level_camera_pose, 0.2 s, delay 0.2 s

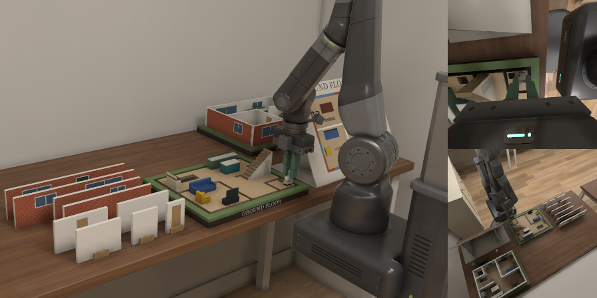R 219 599 1459, 0 100 0, 65 0 -76, 14. Base. Camera 1460, 2 35 94, 100 -6 0
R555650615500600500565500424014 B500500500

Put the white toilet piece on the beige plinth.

R555652615500600500565500424004
